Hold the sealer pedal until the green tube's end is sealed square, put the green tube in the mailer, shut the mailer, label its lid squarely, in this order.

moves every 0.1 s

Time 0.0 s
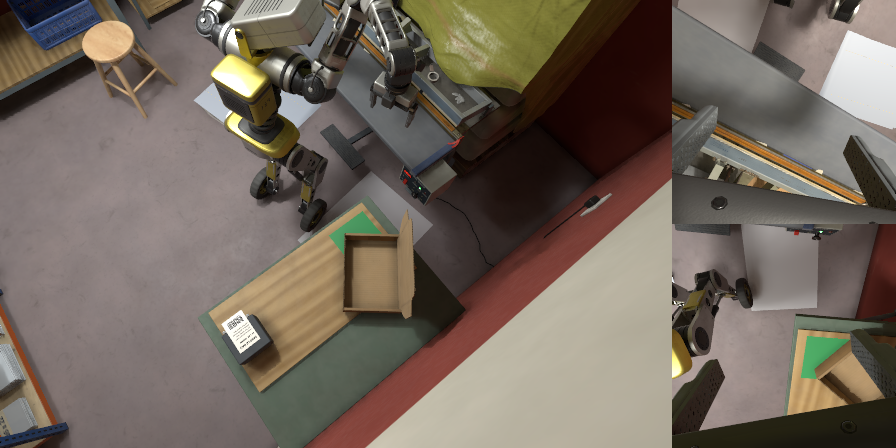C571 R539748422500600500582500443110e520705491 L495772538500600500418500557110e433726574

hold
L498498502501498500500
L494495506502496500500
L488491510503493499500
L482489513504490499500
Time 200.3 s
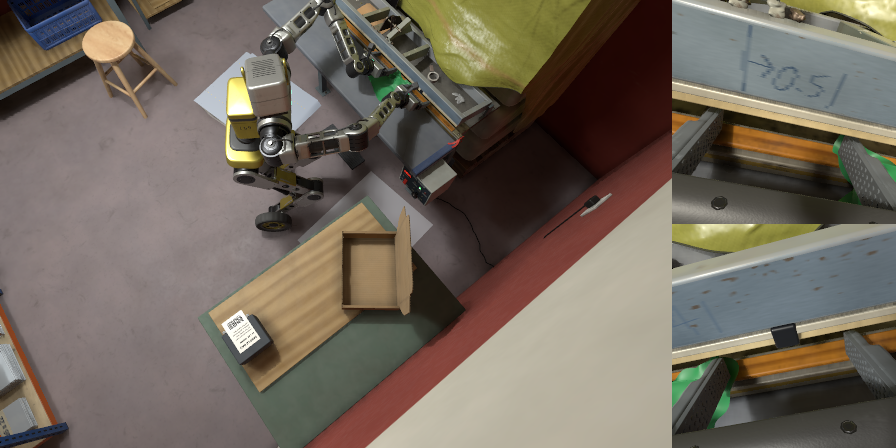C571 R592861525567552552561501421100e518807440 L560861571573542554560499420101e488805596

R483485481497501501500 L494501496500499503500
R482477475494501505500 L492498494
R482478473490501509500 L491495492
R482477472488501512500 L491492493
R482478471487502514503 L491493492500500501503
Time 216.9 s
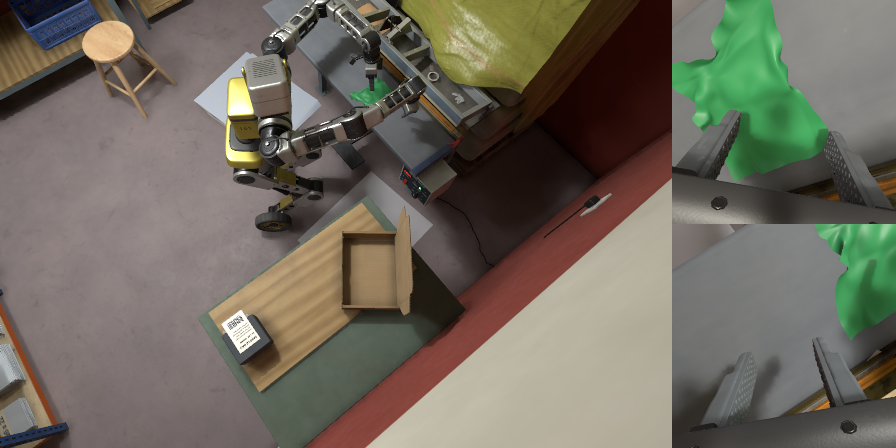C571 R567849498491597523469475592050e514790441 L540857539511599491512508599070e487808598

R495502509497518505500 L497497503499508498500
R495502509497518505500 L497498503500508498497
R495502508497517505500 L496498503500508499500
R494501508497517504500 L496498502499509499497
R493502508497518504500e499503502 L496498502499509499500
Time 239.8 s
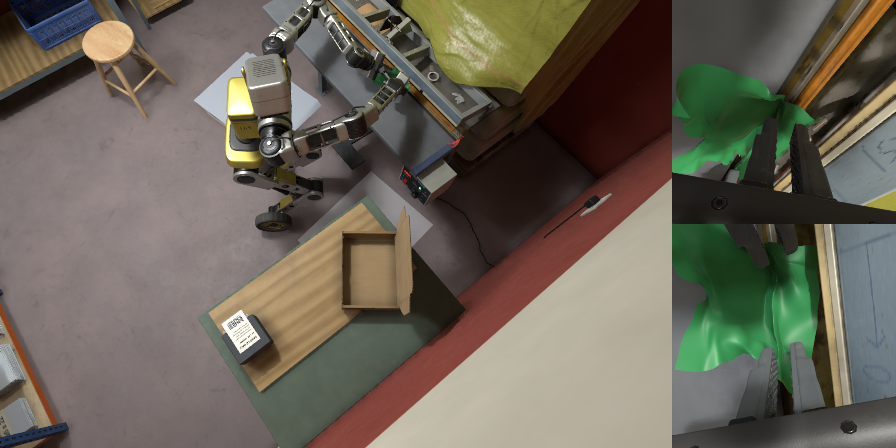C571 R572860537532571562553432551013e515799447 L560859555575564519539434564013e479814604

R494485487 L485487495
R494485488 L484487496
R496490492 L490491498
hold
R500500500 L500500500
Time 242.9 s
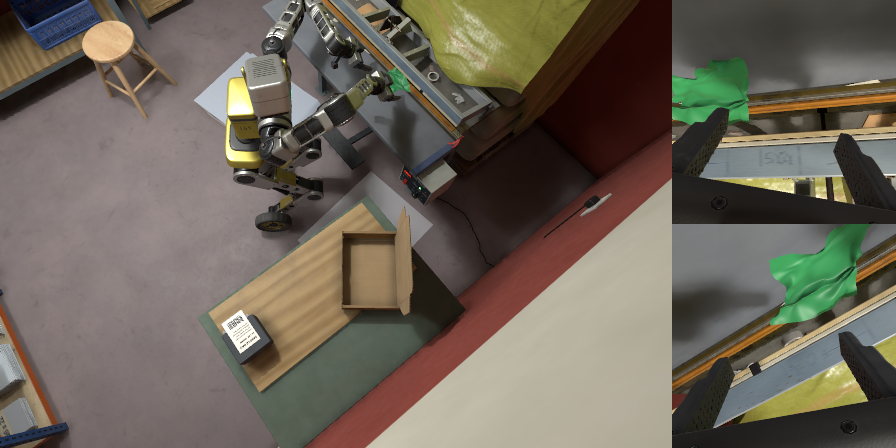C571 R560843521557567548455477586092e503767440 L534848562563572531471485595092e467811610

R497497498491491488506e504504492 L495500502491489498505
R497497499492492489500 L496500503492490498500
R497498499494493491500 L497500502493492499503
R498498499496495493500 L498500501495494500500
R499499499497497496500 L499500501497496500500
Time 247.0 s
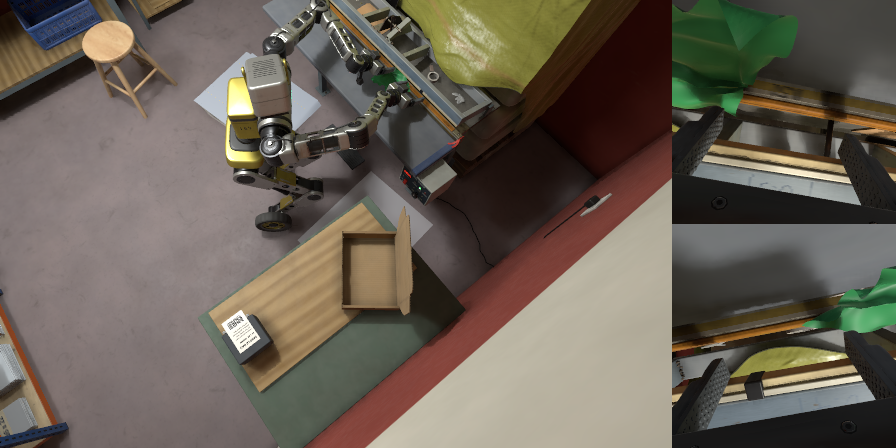C571 R586858528573542554440503580100e517804440 L556858569567553552440497580100e482819601

R504502503 L504503503
R504501502 L503503502
R503501502 L502502502
L502501502
hold
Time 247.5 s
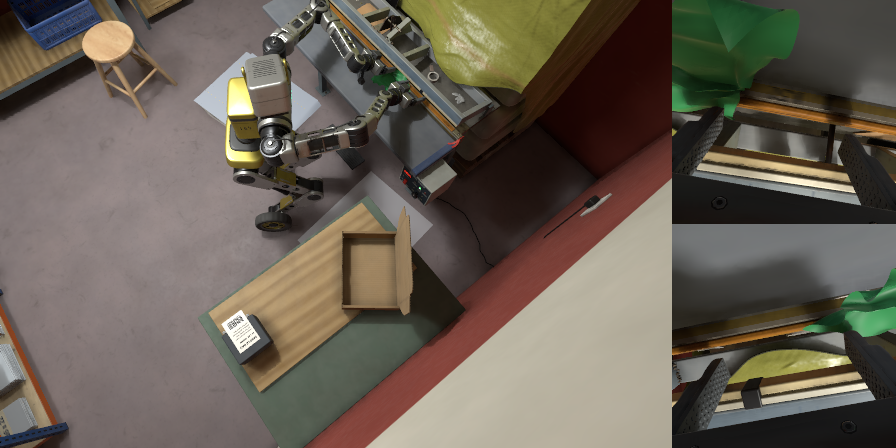C571 R588859530573542554440503580100e517805442 L558860570567553552440497580100e482819601

R500500500
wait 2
L500501500
L500502500
L500503500
L500504500
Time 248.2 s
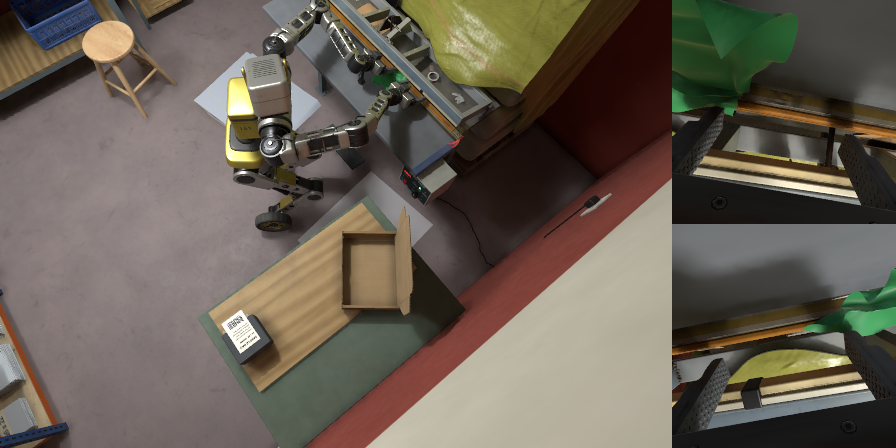C571 R588859530573542554440503580100e517805442 L558860570567553552440497580100e482819601

hold
L500502500
L500502500500500500500
hold
hold
R501502500 L500502500
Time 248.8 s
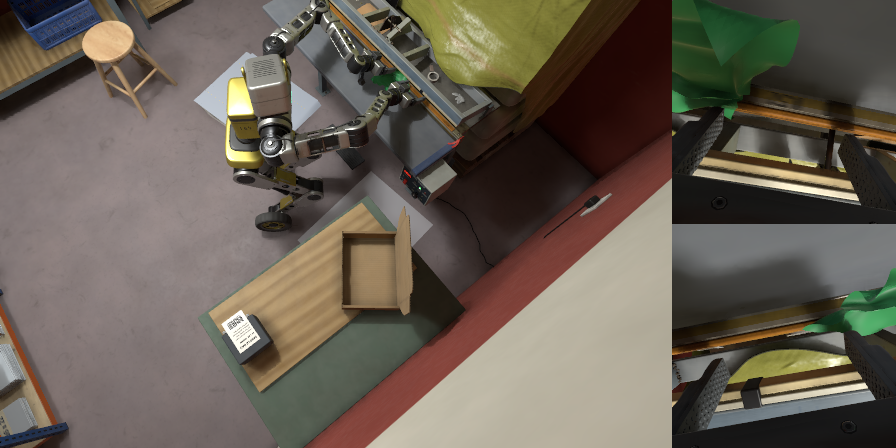C571 R588859530573542554440503580100e517805442 L558861570567553552440498580100e482820601

R501505500 L500503500
R500507501
R500506501 L500504500
R500505500
hold
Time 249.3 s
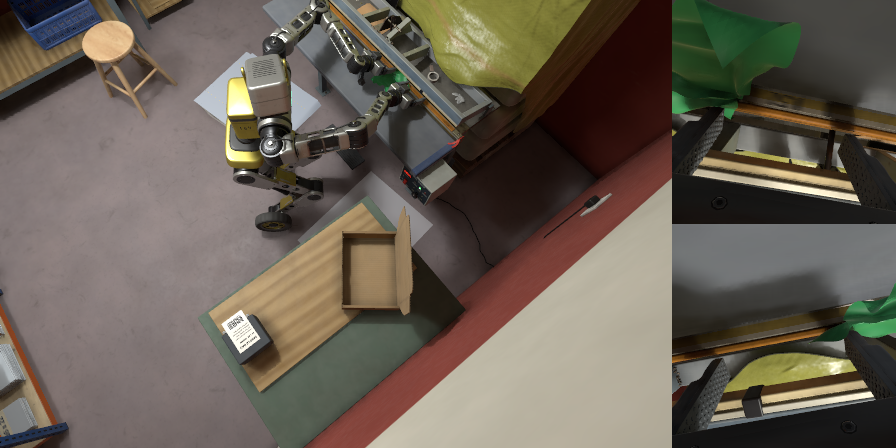C571 R588861530573542554440502580100e517808442 L558861570568552552440499580100e482820601

R500505500499500500500
hold
R501506500 L500505500
R502506501
R503506502
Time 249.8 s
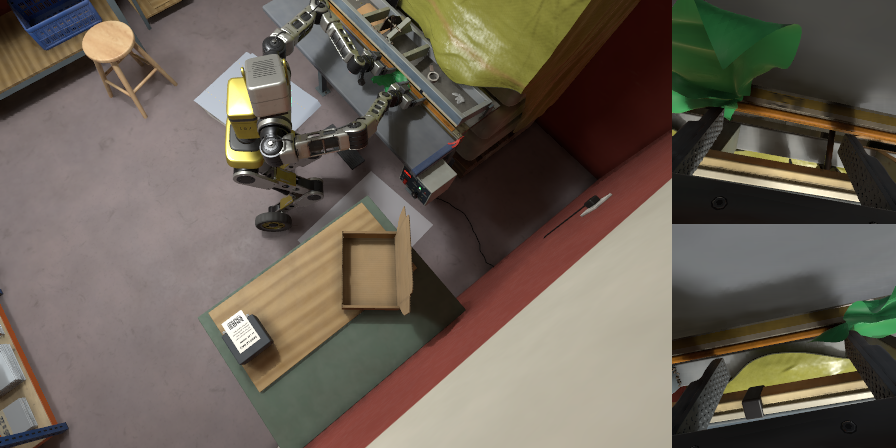C571 R588861530573541554440502580100e517808442 L558861570568552552439499580100e482820601

R504506502
R505505502
R505506502
R505506501
R504505501
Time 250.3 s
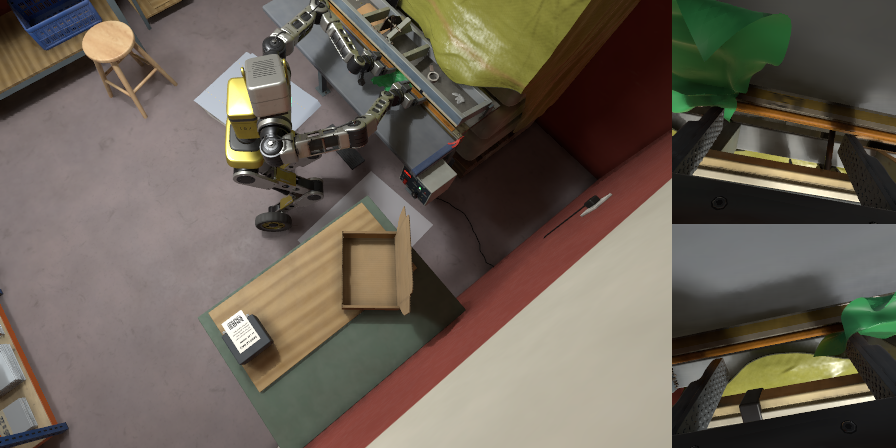C571 R590861531573541554440501580100e517809444 L558861570568552552439499580100e482820601

R505505501
R505505502
R504506502
hold
hold
R501505499
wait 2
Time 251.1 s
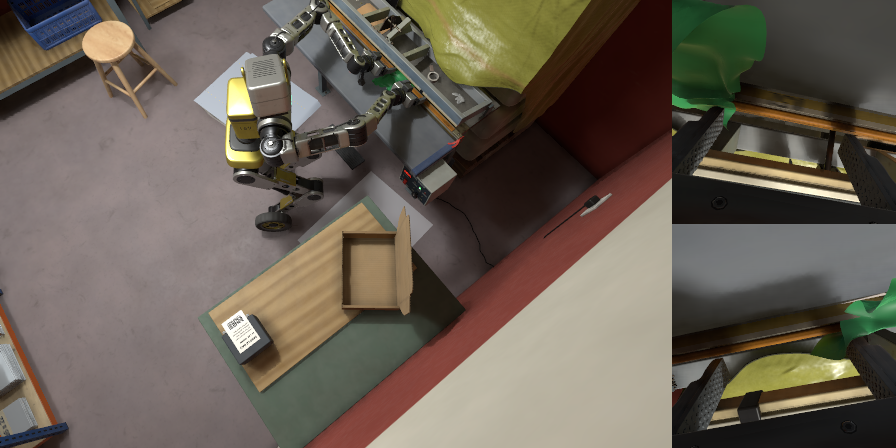C571 R592861532573541554440502580100e517809446 L558861570568552552440499580100e482820601

R500504500500500501500
R500503499e501504496
R499502499500500501500
R496500497
R493498495
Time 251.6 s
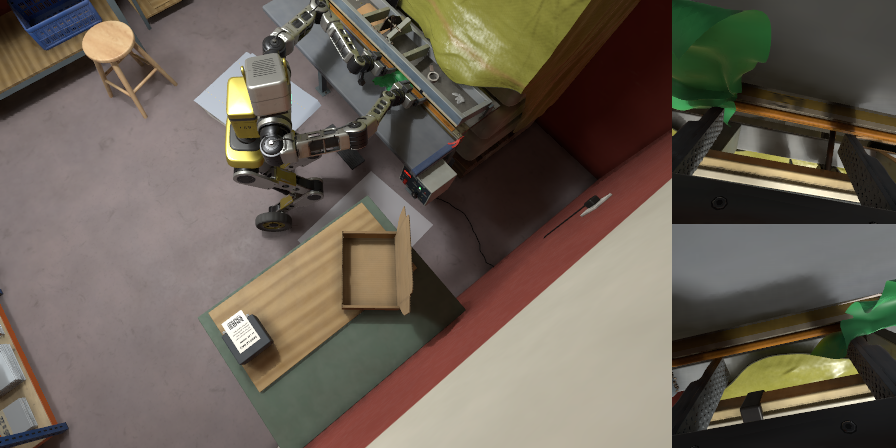C571 R591861531572542555440500580100e517810444 L558861570568552552440499580100e482819601

R489494492
R485490488
R478485485
R471481482
R467479482
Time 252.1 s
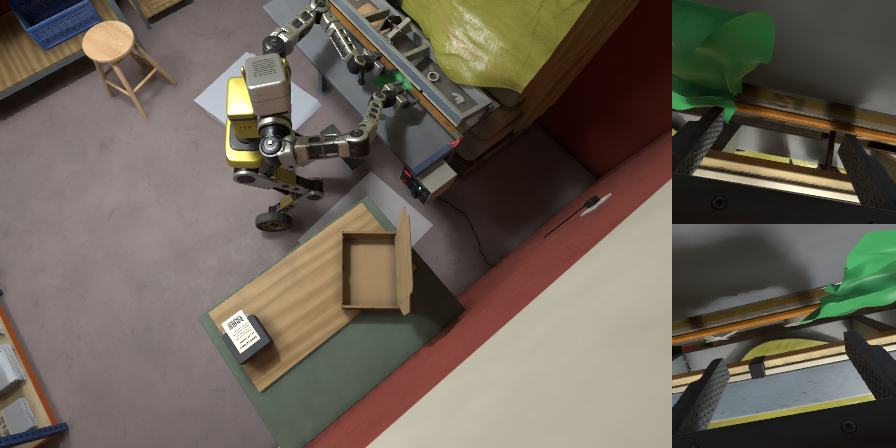C571 R578853523573542555440500580100e518804431 L558861570568552552440499580100e482819601

R466479483e496478475
R474485488
R488494494
hold
hold
hold
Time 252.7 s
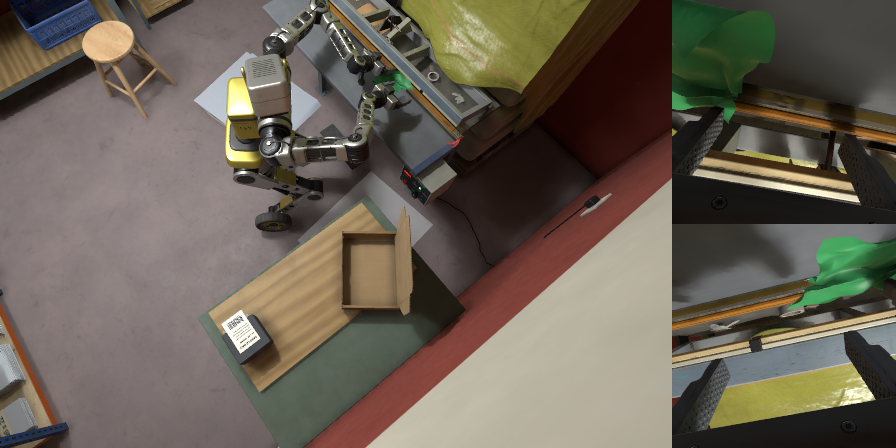C571 R570848519573542555440500580100e517798424 L558861570568552552440499580100e482820601

hold
hold
R501501501
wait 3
R504502500
R509505501
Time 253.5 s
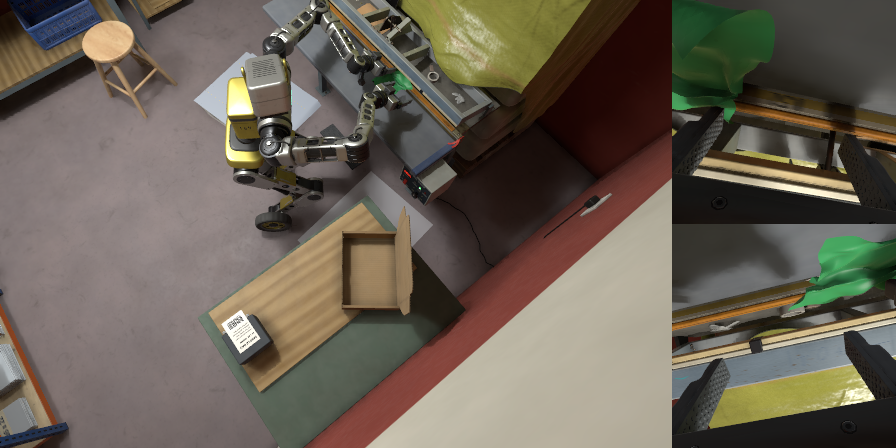C571 R571849519573542555440500580100e517798424 L558861570568552552440499580100e482820601

R514507501499500500500
R517508501
R518508502499500499500e501504509
R518508503
R518508504
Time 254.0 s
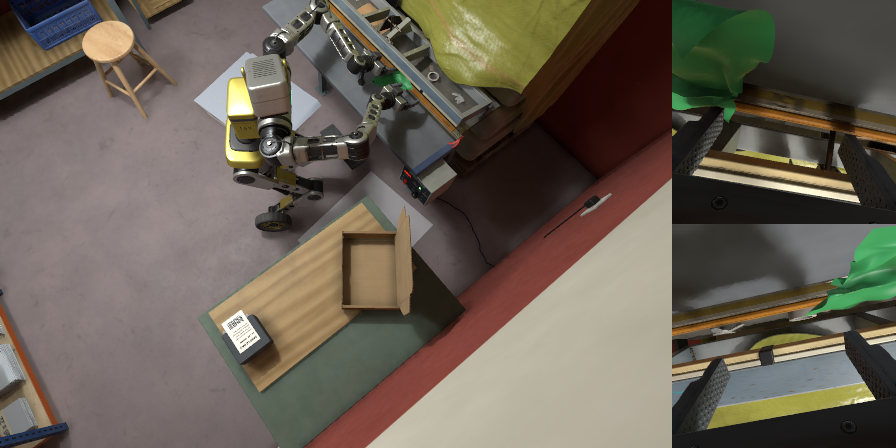C571 R580852521573542554440502580100e518801428 L558861570568552552440499580100e482820601

R518510503499500500500
R517510505
R516510507
R514511509
R512510509
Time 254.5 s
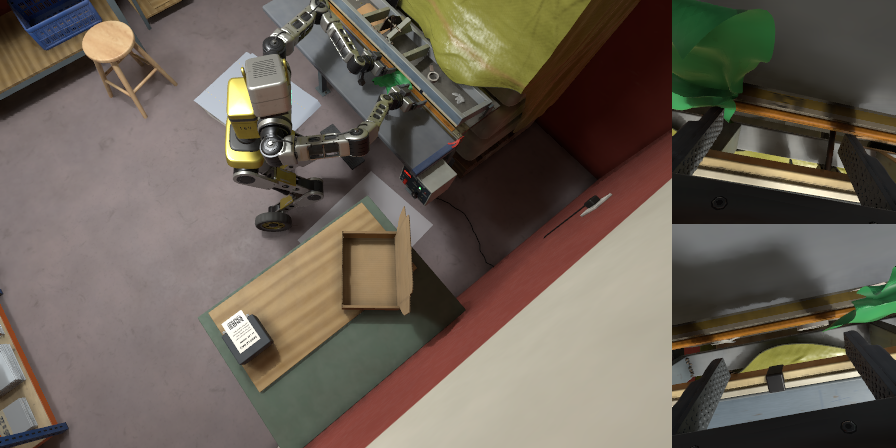C571 R588858524573542554439502580100e518806434 L558861570568552552440499580100e482820601

R510508507
R508506505
hold
R501501501
hold
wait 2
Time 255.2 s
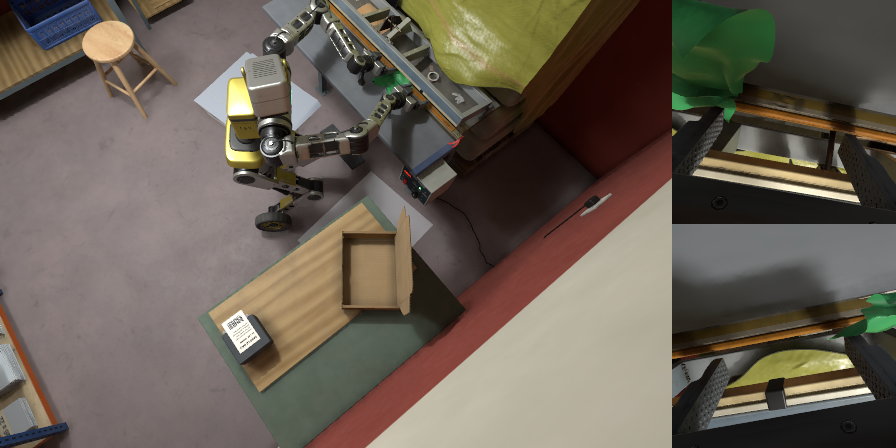C571 R591860526573542554440503580100e518809438 L558861570568552552440499580100e482820601

hold
R501503500
R501506500
R500507501
R500507501
R500507500499500500500
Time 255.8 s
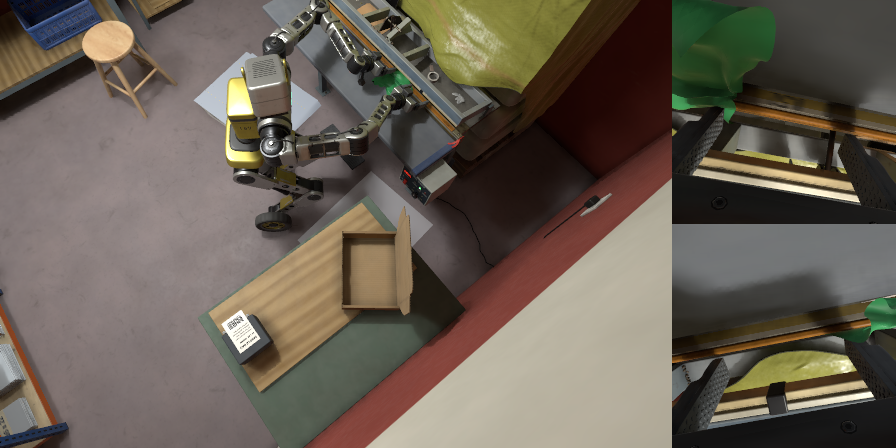C571 R591861526573542554440502580100e518811438 L558861570568552552440499580100e482820601

hold
R501507501
R503507501
R504507502
R504506502
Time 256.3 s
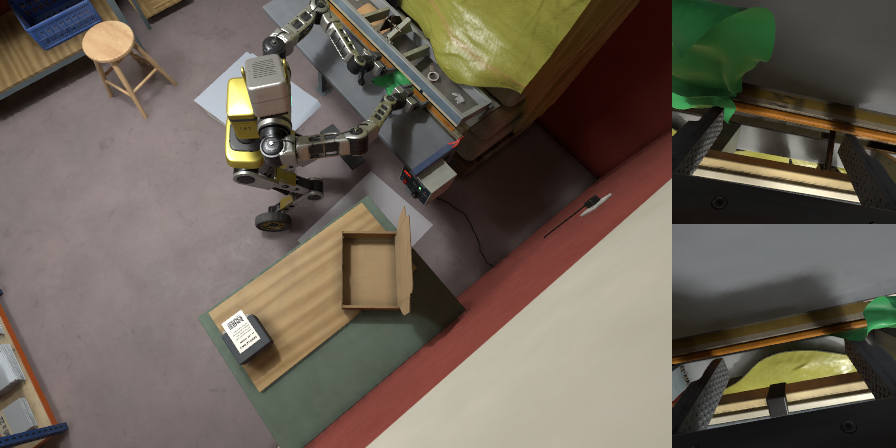C571 R592861526573541555439501580100e518812439 L558861570568552552440499580100e482820601

R504507501
R504507501
R505507501
R505507501
R505507501
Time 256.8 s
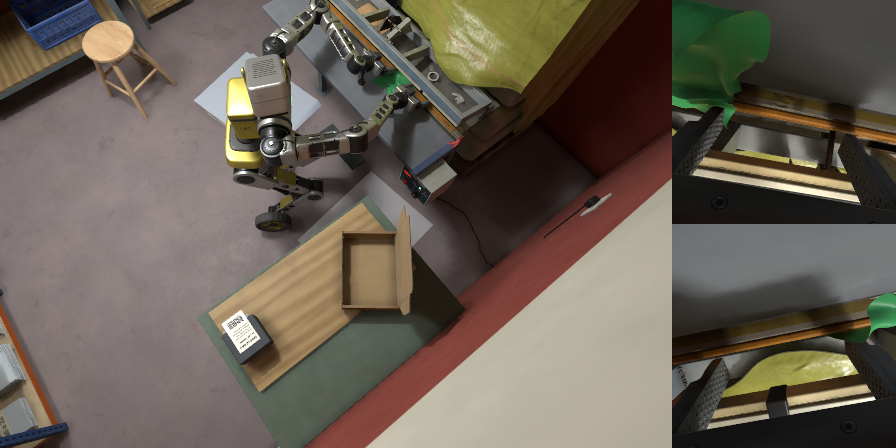C571 R594861527573541555439501579100e518812441 L558861570568552552440499580100e482820601

R504507501
R503507500
hold
hold
R501505499499501501500
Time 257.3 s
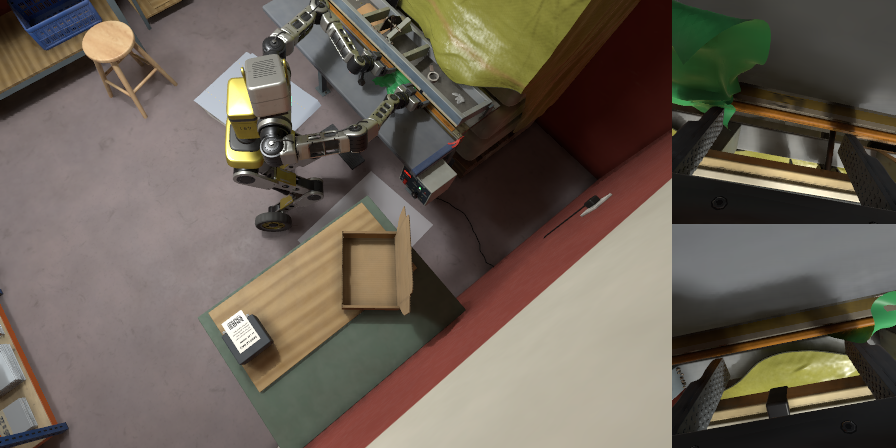C571 R595861528573541555439501579100e518812442 L558861570568552552440499580100e482820601

R501504499500501502500
R500503499
R499501498
R495498495
R491494492
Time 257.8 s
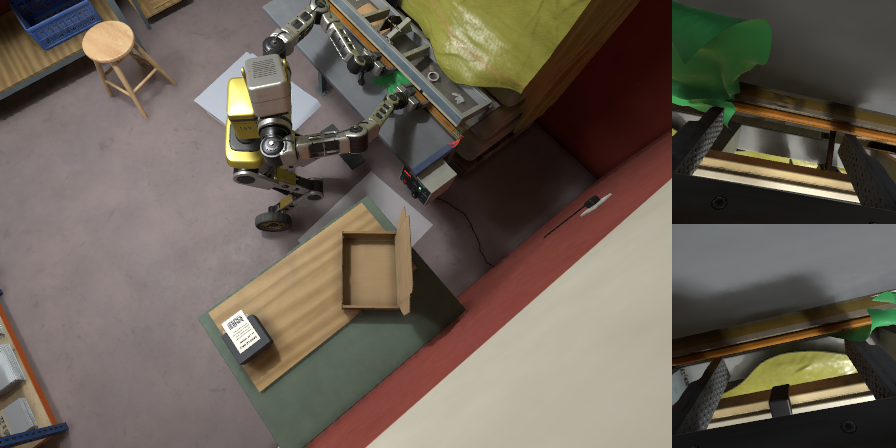C571 R594861527572542555440500580100e518811440 L558861570568552552440499580100e482820601

R487489489500500500500
R481487488
R468483491e500482477
R456480497
R452478502e497478486
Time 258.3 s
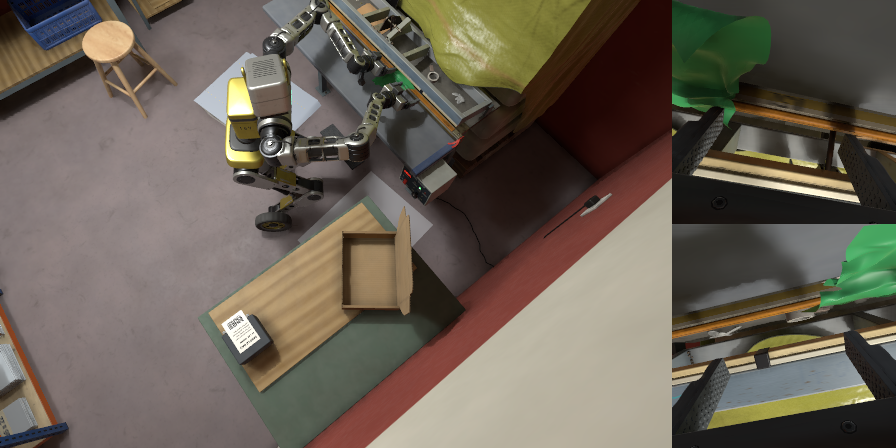C571 R577851522572542555440500580100e518804428 L558861570568552552440499580100e482820601

R457480503
R474488502
R491497501
hold
hold
R504503501
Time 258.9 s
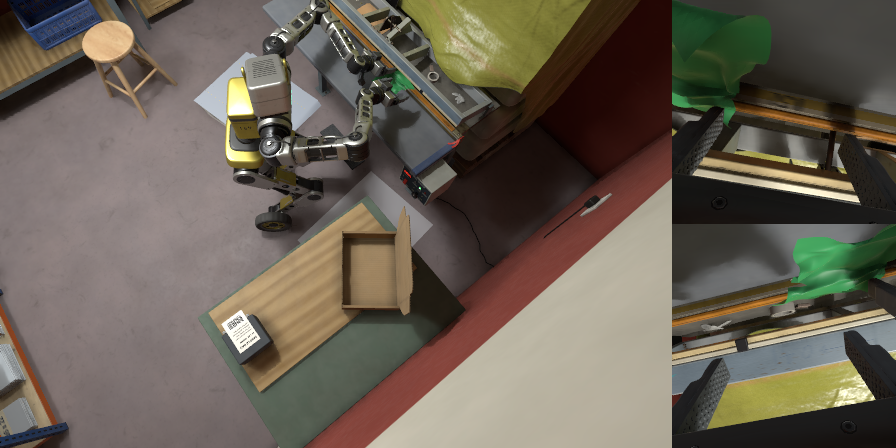C571 R567847523572542555440500580100e517799426 L558861570568552552440499580100e482820601

R509505501
R514508501499500500500
R517509500e501504506
R519510500499500499500
R520510501
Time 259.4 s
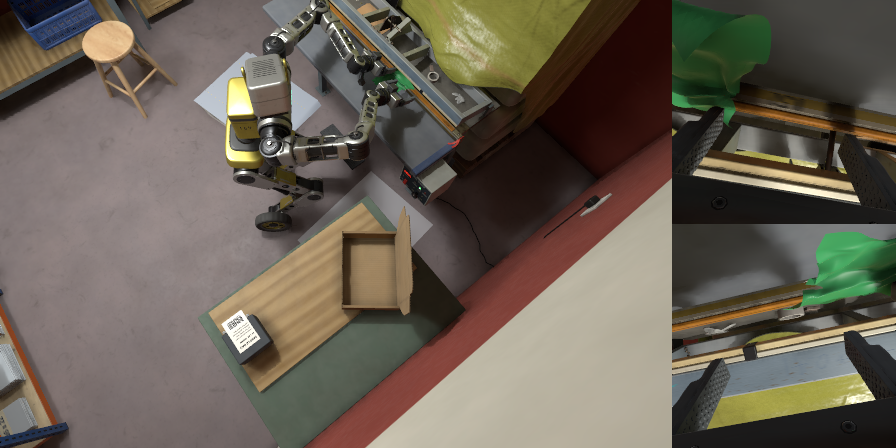C571 R575850523573542554440501580100e518801428 L558861570568552552440499580100e482820601

R519510501499499499500
R519509501
R518510502499500500500e500505510
R516511505
R515511508
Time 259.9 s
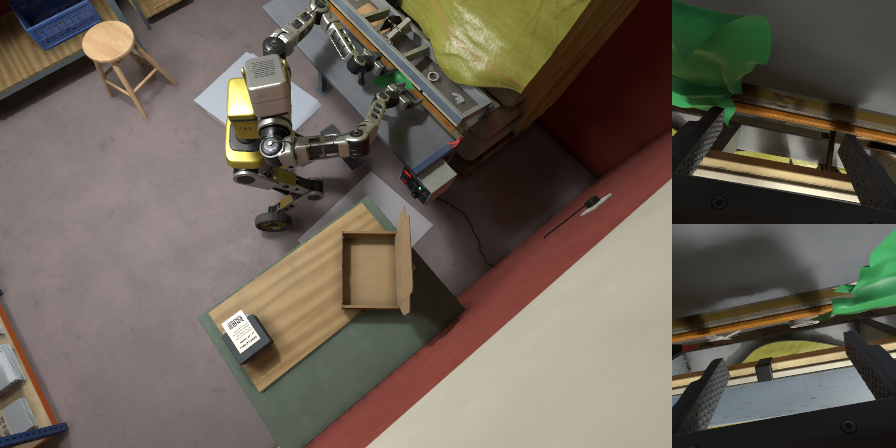C571 R584856524573543554439503579100e518806433 L558861570568552552440499580100e482820601

R514510508
R510508507
R506506506
R504504503
hold
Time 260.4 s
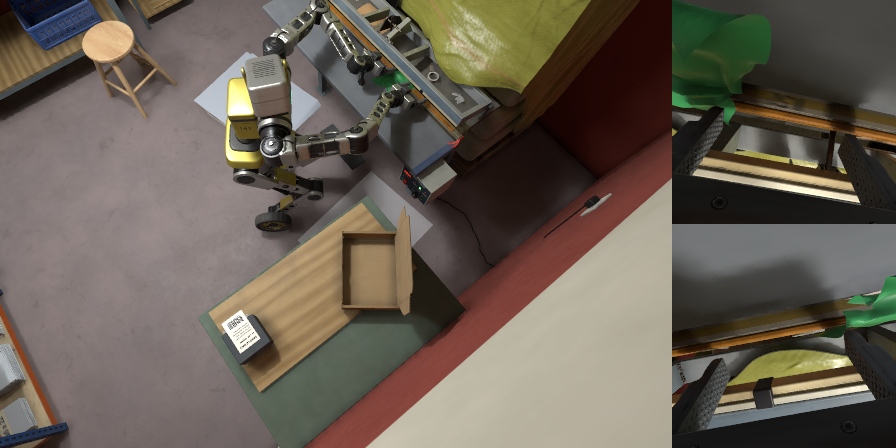C571 R589859528573543554439503580100e518810438 L558861570568552552440499580100e482820601

hold
hold
R500502500
R500504500
R500506500
R501506500
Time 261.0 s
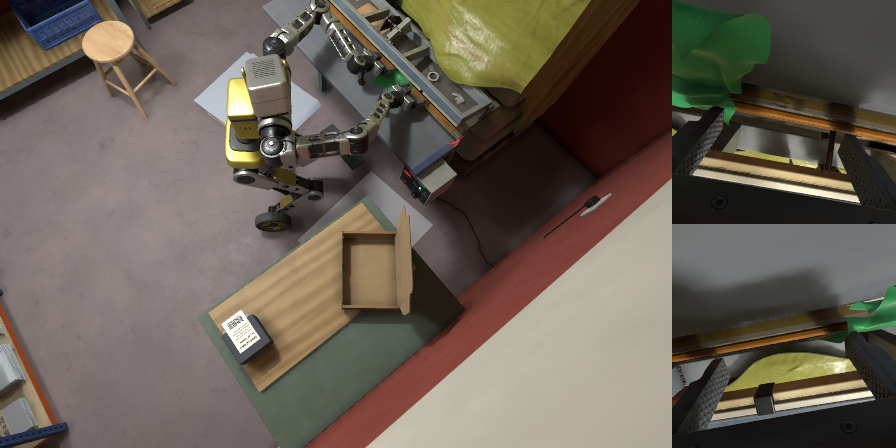C571 R589861528573542554440503580100e518811438 L558861570568552552440499580100e482820601

R501505500
hold
hold
R502505499 L500505499
R504505498 L501505498
R505505497 L502505497
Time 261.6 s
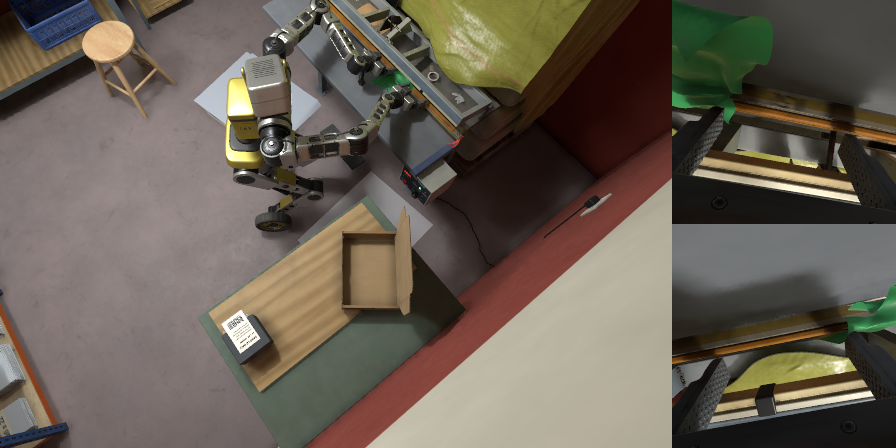C571 R590861527572542555439502579100e518812438 L558861570568552552439499580100e483820601

R505505497 L502506496
R505506497 L502505496
R506506497 L502505497
R506506497 L503505497
R506505497 L503505497
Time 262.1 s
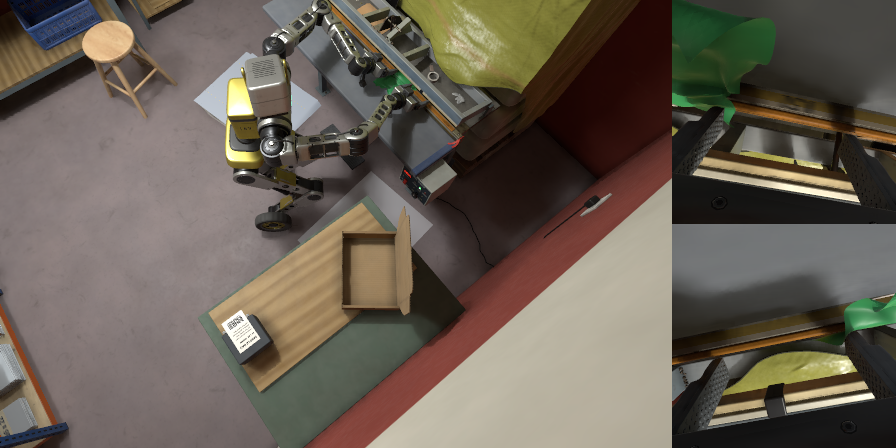C571 R592861527572542555439501579100e518812438 L559861568568552552439499580100e484820599

R506505497 L503505497
R506506497 L502505497
R506506497 L502505496
R506506497 L502505496
R506506497 L503506496
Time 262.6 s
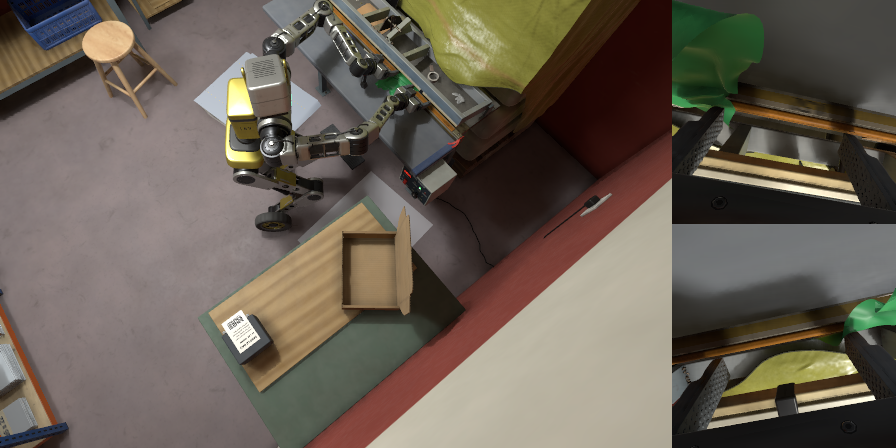C571 R594861525572542555439501579100e518813439 L561861566568552552439499580100e486821598

R505506497 L503506496
R505506497 L502505496
R505505497 L502505496
R504505497
hold
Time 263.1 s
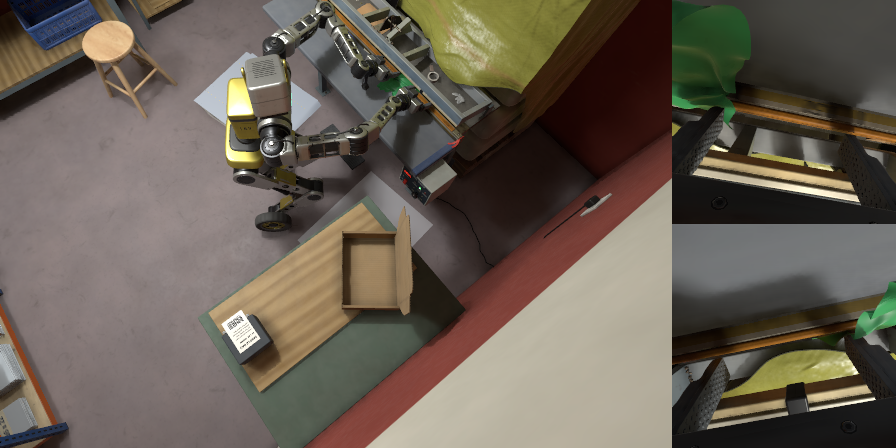C571 R596861525572542555439501579100e518813439 L562861564568552552439499580100e488821596

hold
R502504499499500500500 L500504500500500502500
R502503499500500501500 L500502500499500501500
R501502499 L499500500
R498500498 L498498499499500500500
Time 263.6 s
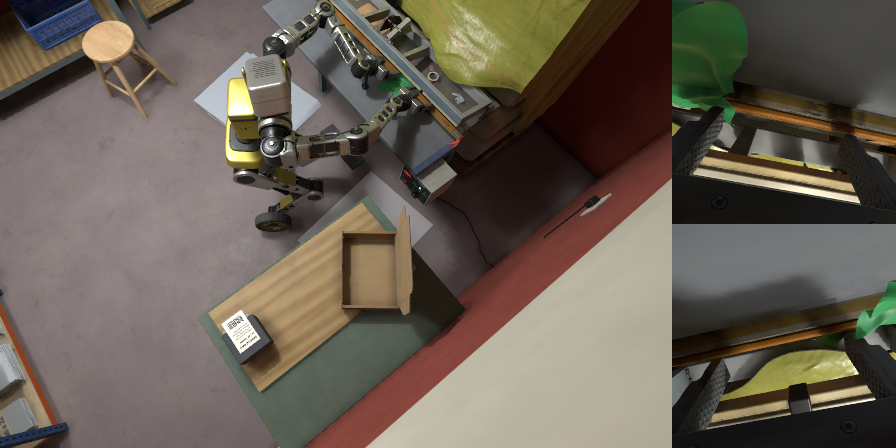C571 R597861524572542555439500579100e518813439 L562861564568553551439500580100e488821597

R494497495499501500500e501493494 L494495496
R490493493 L490491493
R486489490500500500500 L485487489
R480486487 L482484487
R470481488e499481473 L477482487e502484500
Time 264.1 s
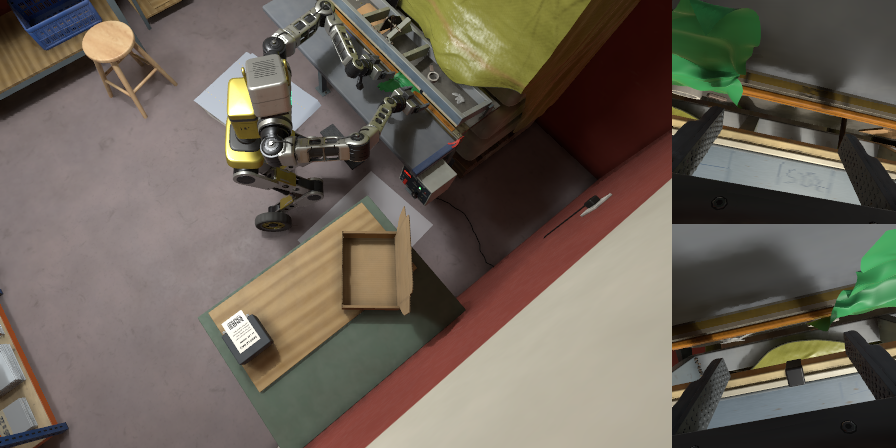C571 R589856519572542555440500580100e518808430 L554855559568553551439501580100e488819597

R462477491 L472481490e501476501
R458474495e499487487 L470483495e497474503
R458475496e495478483 L472487499e494476504
R461477496 L476491500e495480503
R467480496 L480494500e496484502
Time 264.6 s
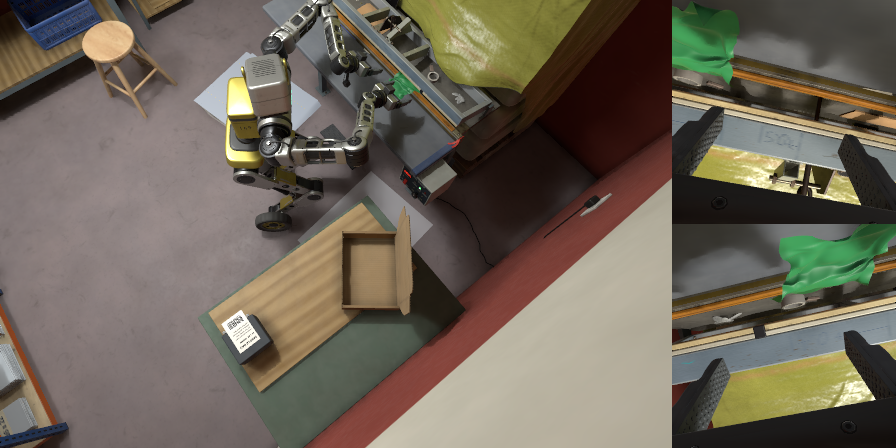C571 R567843516572542555439500580100e516796420 L540847557568553551440501580100e486807598

R481490498 L489498500
R493497500
L500500500
hold
R501501501 L501501500
R506504501 L504503500
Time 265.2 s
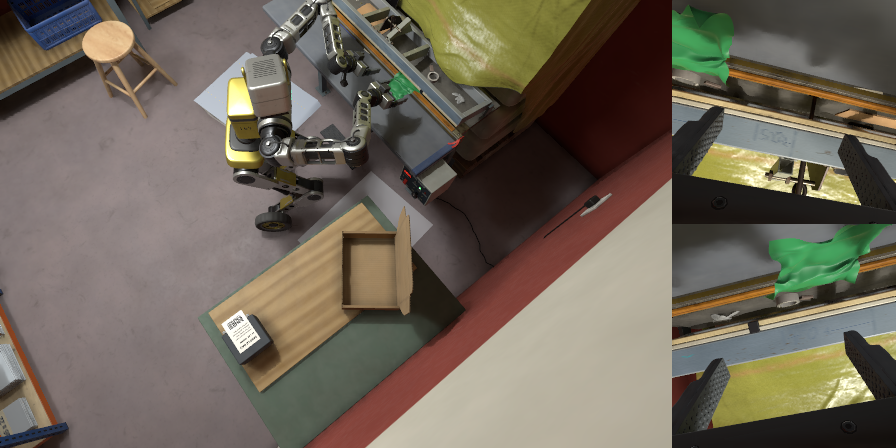C571 R564841516572542555440500580100e515794418 L538847557568553551439501579100e486805598

R511507501 L508504501501500501500e503495498
R518511501 L514506502e504491496
R523514503499500499500 L519508503
R525516503 L521511503501501501500
R524513503e503509510 L521511502
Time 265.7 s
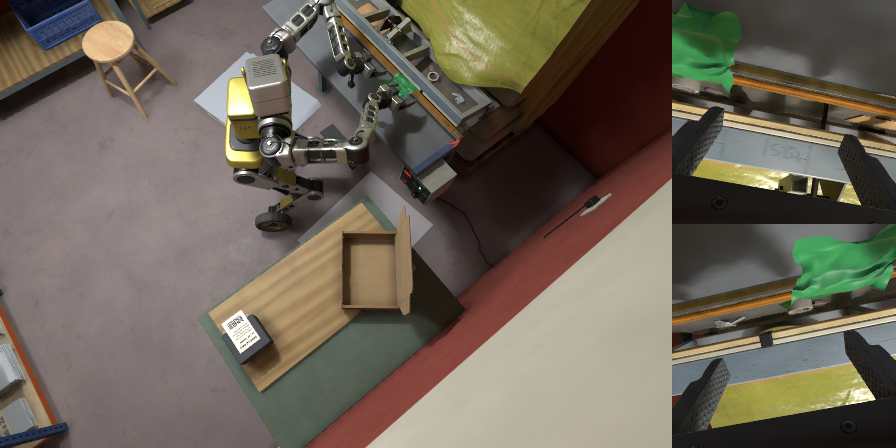C571 R575848517572543554440501580100e517799422 L547851559567553552440498580100e488804596

R523513503500500499500 L521510502501500501500
R523514503499500499500 L521510503
R523516504 L518511504
R522514506 L516511506
R519514511 L515511509
